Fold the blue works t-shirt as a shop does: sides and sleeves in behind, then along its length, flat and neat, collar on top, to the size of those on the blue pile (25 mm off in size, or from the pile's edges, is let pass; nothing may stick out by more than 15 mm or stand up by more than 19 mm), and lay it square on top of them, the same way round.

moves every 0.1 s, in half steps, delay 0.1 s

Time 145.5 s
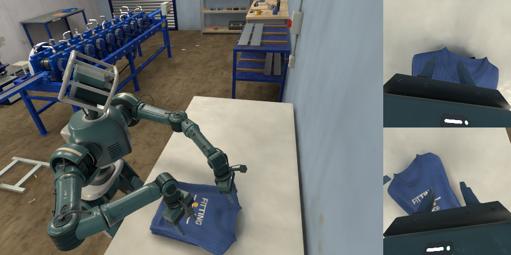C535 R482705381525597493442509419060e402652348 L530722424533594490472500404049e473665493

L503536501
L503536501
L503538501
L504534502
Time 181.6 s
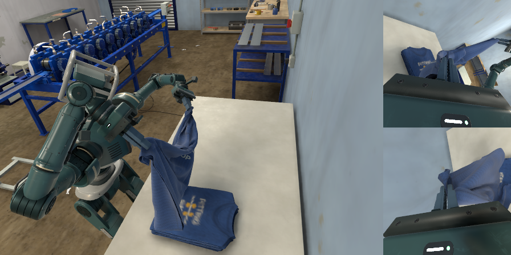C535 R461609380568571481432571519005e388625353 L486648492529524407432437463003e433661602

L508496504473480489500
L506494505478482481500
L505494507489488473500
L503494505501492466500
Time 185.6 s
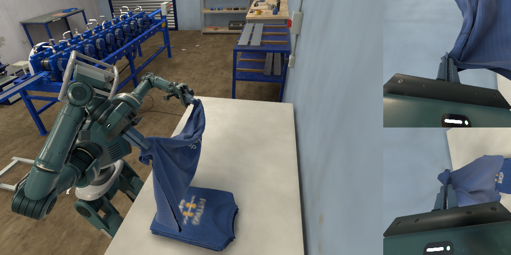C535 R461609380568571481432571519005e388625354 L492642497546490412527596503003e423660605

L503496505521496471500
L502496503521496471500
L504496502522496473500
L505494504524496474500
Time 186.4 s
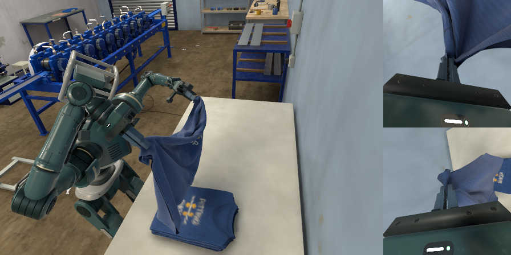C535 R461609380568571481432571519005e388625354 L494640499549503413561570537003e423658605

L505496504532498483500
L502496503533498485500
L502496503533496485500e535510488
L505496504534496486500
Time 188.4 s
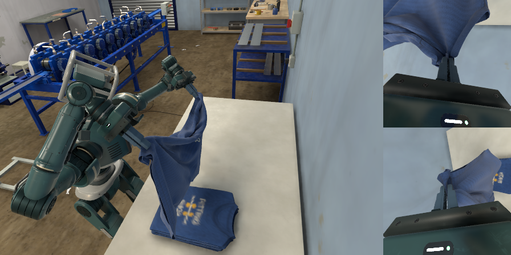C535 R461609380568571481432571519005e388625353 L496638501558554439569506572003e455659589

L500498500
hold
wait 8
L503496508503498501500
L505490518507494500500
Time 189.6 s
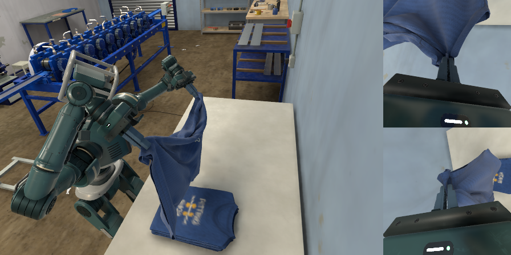C535 R461609380568571481432571519005e388625353 L496638501558554439569506572003e455659589

L507486524509494499500
L508484526510494500500
L509482528512492499500
L510480532512492499500
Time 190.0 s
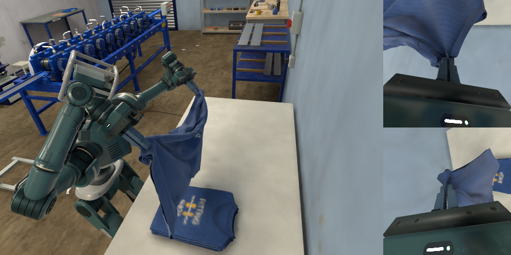C535 R461609380568571481432571519005e388625353 L498635506560558445566502575003e456657588

L509478535513492501500
L510478537514490500500
L512478535514490500500
L512476535514490500500
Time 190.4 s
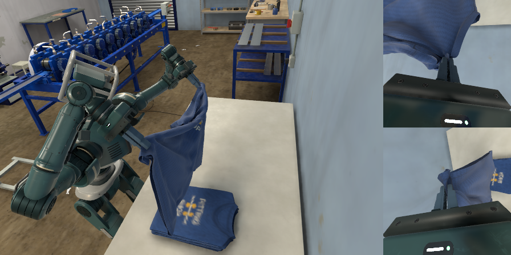C535 R461609380568571481432571519005e388625353 L500630514563563455561495579003e457653586

L511476538514490500500
L510478537514490500500e496474498
L510478537513492498500e489472502
L509478535513492498500e488472503
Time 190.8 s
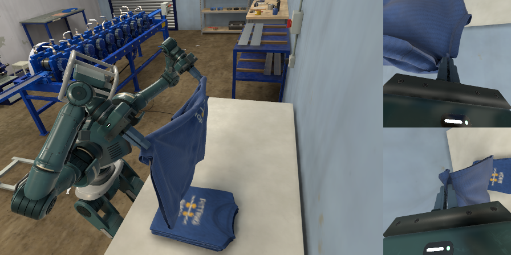C535 R461609380568571481432571519005e388625353 L502625522566568466556486582003e458648584

L510480532512492499500e488474503
L507482529511492498500e489478502
L507484524509494499500e491482501
L505486521507494500500e493484500
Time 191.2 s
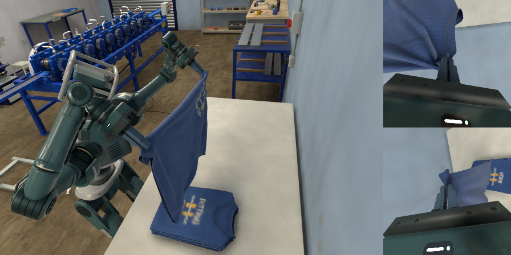C535 R461609380568571481432571519005e388625353 L504621529568570476551479583003e455643585

L503492512e497490499
hold
hold
hold
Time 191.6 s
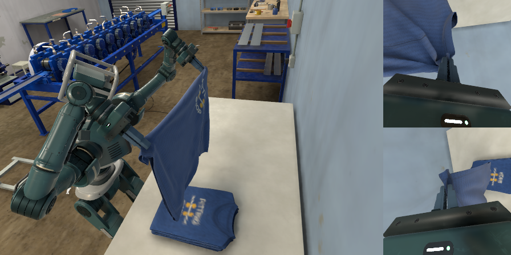C535 R461609380568571481432571519005e388625353 L505619531568570480549476584003e455641585

hold
hold
hold
hold
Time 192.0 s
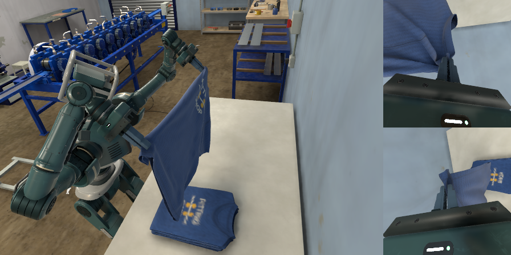C535 R461609380568571481432571519005e388625353 L505619531568570480549476584003e455641585

hold
hold
hold
hold
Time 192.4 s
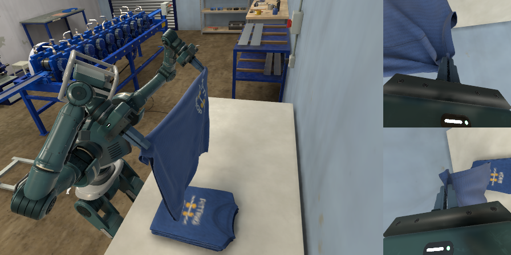C535 R461609380568571481432571519005e388625353 L505619531568570480549476584003e455641585

hold
hold
hold
hold
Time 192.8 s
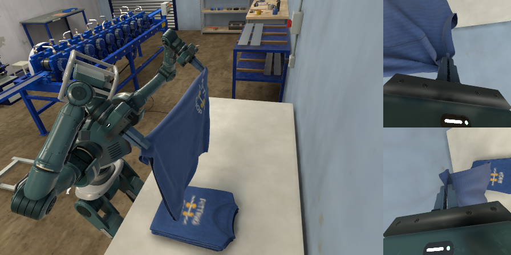C535 R461609380568571481432571519005e388625353 L505619531568570480549476584003e455641585

hold
hold
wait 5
B499502500
B499505500
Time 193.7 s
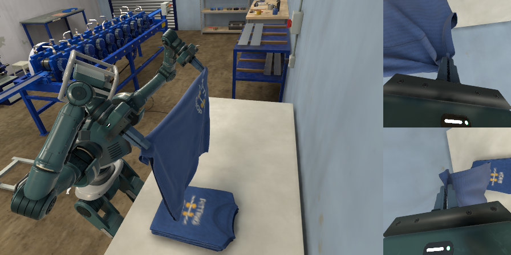C535 R461609380568571481432571519005e388625353 L505619531568570480549476584003e455641585

B499508500
B498511500
B498513500
B497515500
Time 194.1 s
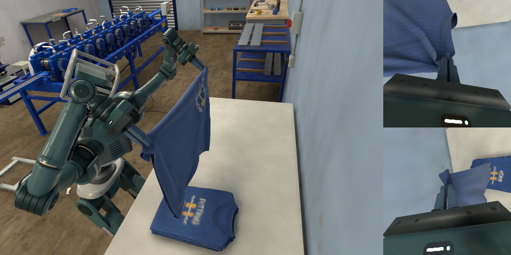C535 R462609384568571481432571519005e388625357 L505619535568570480549476584003e455641588

B497517500
B497520500
B496522500
B496524500
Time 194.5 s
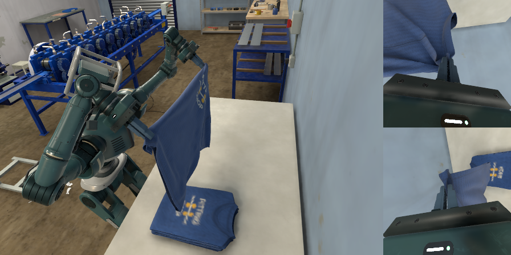C535 R463609392568571481432571519005e389625364 L506619543568570480549476584003e456641596

B496526500
B495528500
B495529500
B495531500
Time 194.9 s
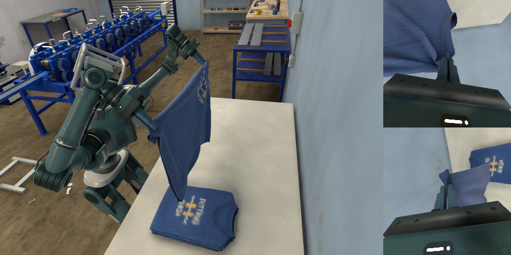C535 R464609404568571481432571519005e390625376 L508619555568570480549476584003e457641607

B494532500
B494534500
B494535500
B494536500
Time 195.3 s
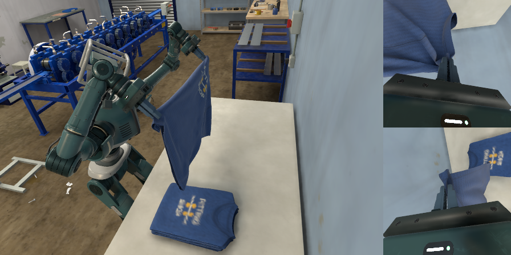C535 R465609419568571481432571519005e392625390 L509619570568570480549476584003e458641622

B494537500
B493538500
B493539500
B493539500
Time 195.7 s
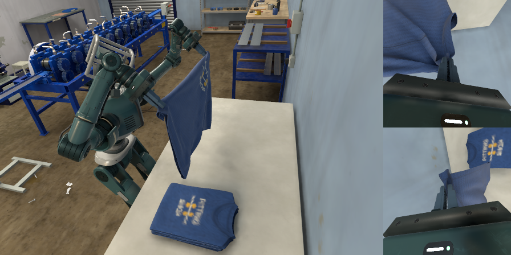C535 R467609435568571481432571519005e394625406 L511619587568570480549476584003e460641638

B494539500
B494539500
B493540500
B493540500
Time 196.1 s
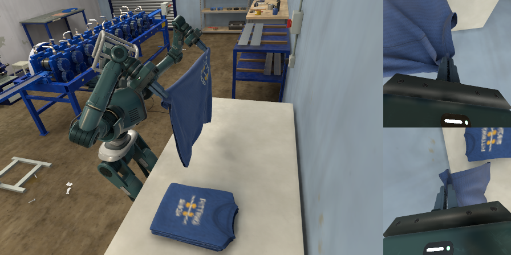C535 R469609453568571481432571519005e396625424 L513619604568570480549476584003e462641655

B493539500
B493538500
B493538500
B494537500
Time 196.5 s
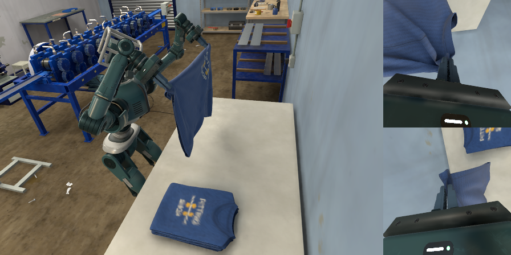C535 R471609470568571481432571519005e398625442 L515619622568570480549476584003e464641673

B494536500
B494535500
B494534500
B495533500
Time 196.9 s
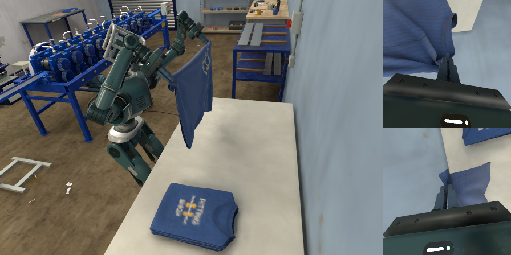C535 R473609486568571481432571519005e399625458 L516619638568570480549476584003e466641689

B495531500
B495529500
B495528500
B495526500
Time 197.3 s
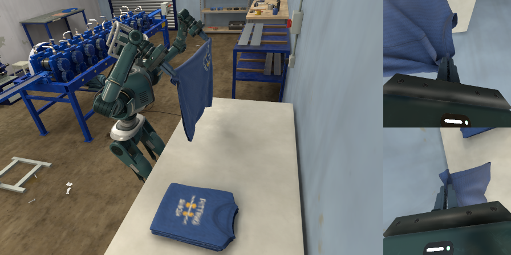C535 R474609500568571481432571519005e401625472 L518619651568570480549476584003e467641703

B496524500
B497522500
B497520500
B497517500
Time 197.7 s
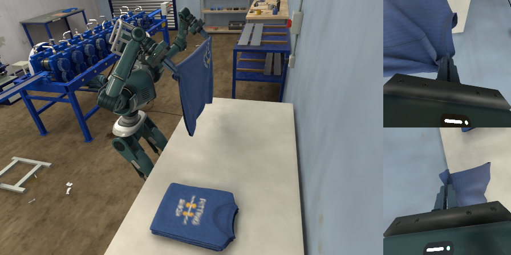C535 R476609510568571481432571519005e402625483 L519619662568570480549476584003e469641714

B497515500
B498513500
B498511500
B498508500
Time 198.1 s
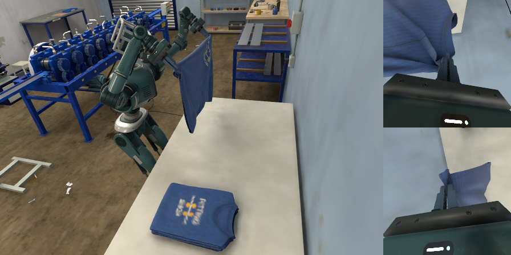C535 R476609517568571481432571519005e403625490 L520619668568570480549476584003e469641721

B499505500
B500503500
hold
hold
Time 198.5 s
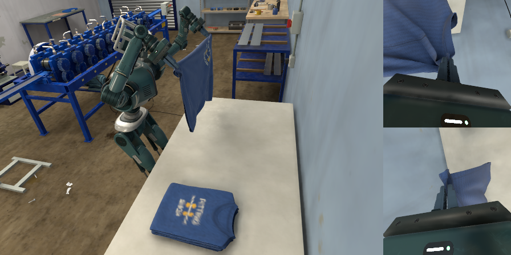C535 R476609519568571481432571519005e403625492 L520619670568570480549476584003e470641724

hold
hold
R500500500
hold
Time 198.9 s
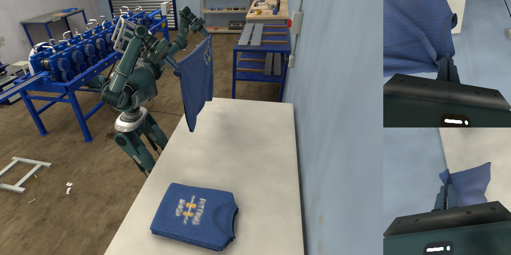C535 R476609519568571481432571519005e403625492 L520619670568570480549476584003e470641724

hold
hold
hold
hold
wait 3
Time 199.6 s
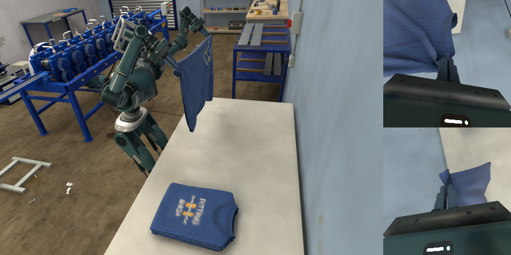C535 R477609519568571481432571519005e403625492 L520619670568570480549476584003e470641724

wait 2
R515502494499500498500 L515500497499498498500e498498501
R531504489499500496500 L531500496497496495500e496492501
R540506485499500496500 L542500494495496496500
R543504485498500494500 L544500490494496495500
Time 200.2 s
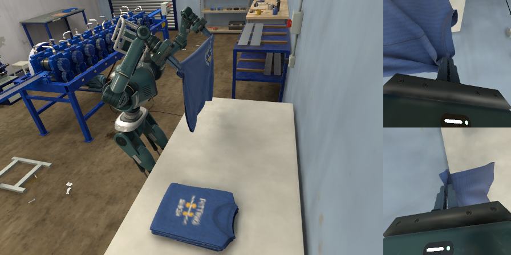C535 R481609517569569481433572519005e404625492 L524619670570569480547477585003e469640724

R548506485497500492500 L549502486493494493500
R552508484499502491500 L553502486493494493500
R556508483499502491500 L556502483493496493500
R561508483498500489500 L559502484493494493500
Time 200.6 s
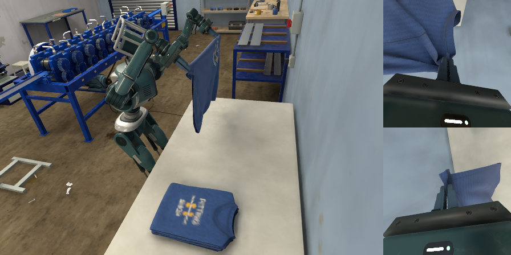C535 R492611514573565479437576518005e408627492 L536620666573565479544480588003e472641722

R563510482498500489500 L564504483492494491500
R564512481498500489500 L564504481492496491500
R567512481496500491500 L567504481492496491500
R569512480498500489500 L567504481493494490500
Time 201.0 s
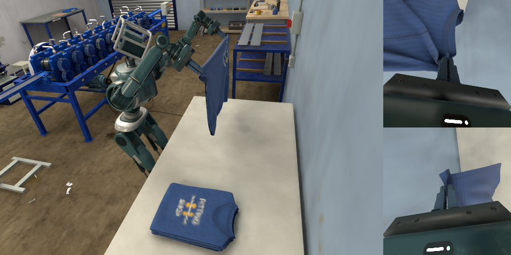C535 R506613510577560479442580516005e413629493 L550620662577560477540483590003e476642717

R569512480497500488500 L569506480493494490500
R569512480497500488500e522506507 L569504480490496490500
R570514479497500488500 L570506482490498490500
R569514480497500488500 L570506482492496488500
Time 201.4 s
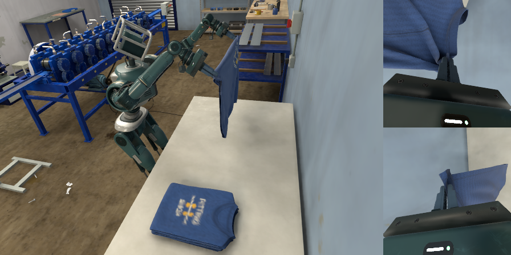C535 R522616506582553477449585514005e419631495 L565622658582553476536486592003e481643712

R569516477497502488500 L569508480493496490500
R567514478497502488500 L567508481493498490500
R567516481497500488500 L565510482493498490500
R565516482497500488500 L565510482493496490500
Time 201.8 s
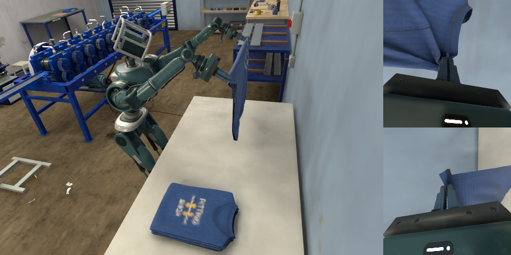C535 R537620502585546476456589512005e426633498 L580623654585546475534488593003e486644705

R563518482498500489500 L563510482493496490500
R560518481498500489500 L558510482493498490500
R555516482498500489500 L556510486495498489500
R552514484498500489500 L551510487496498491500
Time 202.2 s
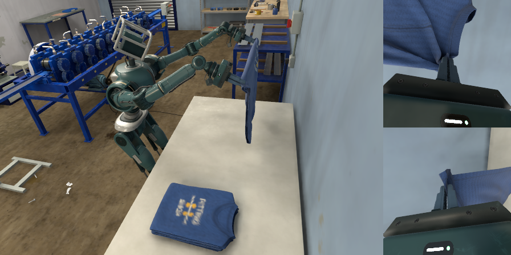C535 R551624498589539475462592510005e434636502 L594626650589539474531491595003e490645696

R548514485498500489500 L547508487494498492500
R544514487499502491500 L543508488495498493500
R537510490498502494500 L537508490498500494500e503488469
R529508490498500494500 L529506490498500494500e496468481
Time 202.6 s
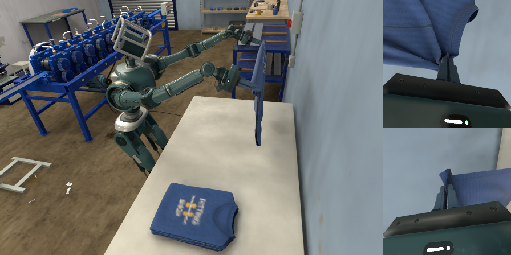C535 R561628495591533474468594509005e441639507 L604628646591533474530492595003e493645687

R513508494 L512502499e489462502
R489512502500500500500 L488506508e487476531
R471516507 L472514512499500503500
R465518509501500504500 L466518511501500504500
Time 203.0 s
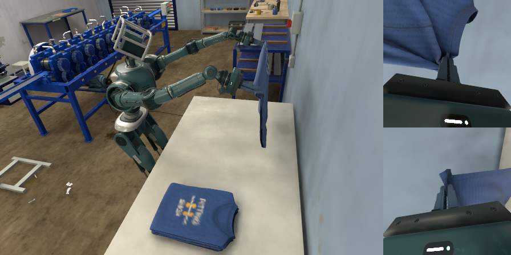C535 R562630495591532475469595509005e443641508 L605630646591531474530491595003e491639688

R464520508502500506500 L463522510502500506500
R462522509502500506500 L462524511502500506500
R459524511502500506500 L459524514502500506500
R456526513502500506500 L457524515505500507500
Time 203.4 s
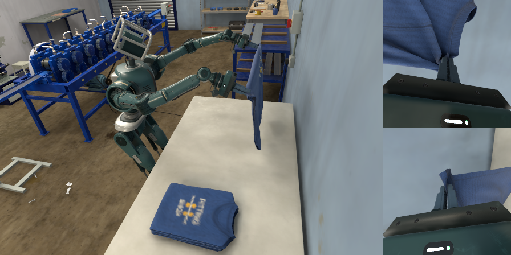C535 R554635497590536475466593509005e436642501 L597635649590535474531491595003e488640698

R455526512503500508500 L454526514504500509500
R453528513504500509500 L454528514504500509500
R451530514504500509500 L452532515504500509500
R451532514502500511500e464502479 L450534515504500509500
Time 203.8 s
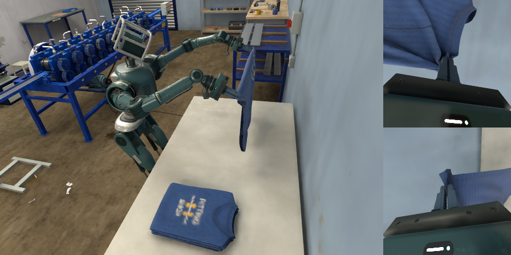C535 R544641500588541476460591511005e428644495 L588641651588541475531490594003e484642707

R449534513503500512500 L448534516505500511500
R447536514503500512500 L446536517506502513500
R447538514505500514500 L446538517506502513500
R447540514503500515500 L446540517506500513500
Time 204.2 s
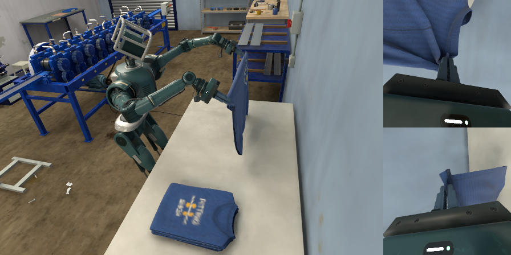C535 R533649503584549477453587513005e421646490 L576649655584548476533489594003e479644716

R447542514503500515500 L446542517506500513500
R445544515505502514500 L446544517507502514500
R445546515505502514500 L445546515507502514500
R447548514504500517500 L444548517507502514500
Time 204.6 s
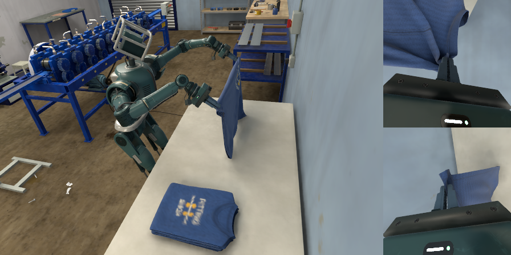C535 R521658506579558478445582516005e414648487 L565658658579557477536488593003e473647722

R447550514504500517500 L445550518507502514500
R445550515506500515500 L446552517507502514500
R447552514506500515500 L445554515508502516500
R447554514504500517500 L445554515508502516500
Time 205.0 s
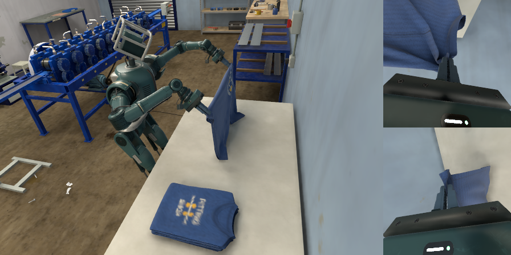C535 R509669509572567480436574518005e407651484 L553669661572566479539487591003e468651728

R447554514504500517500e471506493 L446554517508502516500
R447554514504500517500 L448556516508504516500
R448554516506500515500 L447556514507504514500
R450556515505500518500 L448556516507504514500
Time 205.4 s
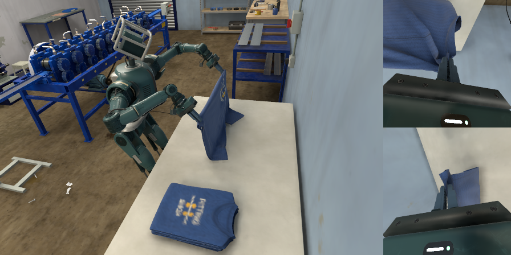C535 R497681513563575482427566520005e401653483 L541681664563575482543486589003e463654733

R449556513505500518500 L450556515507504517500
R449556513504500517500 L450556515507504517500
R450556515504500517500 L450556515508504516500
R451556514505500518500 L451556514508504516500
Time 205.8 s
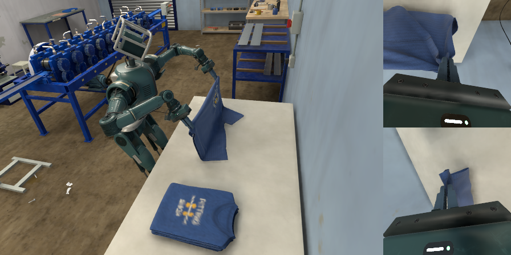C535 R486693516553583485420555522005e396656482 L530694668553583484547486587003e458657736

R453554513505500518500 L454556514508504516500
R453556513505500518500 L454556514508506516500
R454556514506500515500 L454556514507506517500
R454554514506500515500 L454556514506506515500
